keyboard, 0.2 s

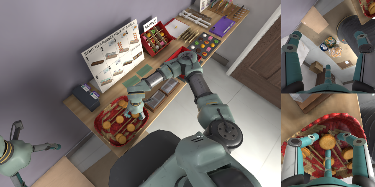R 8 849 388, 0 100 0, -18 0 -98, 58, tips 0 -37 147, 32 18 147, -32 19 147. L -328 579 80, 0 100 0, 77 0 63, 142, tips 0 82 147, 71 -41 147, -71 -41 147. Base. Camera 873, 4 85 53, 100 -5 0

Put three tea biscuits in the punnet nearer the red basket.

-
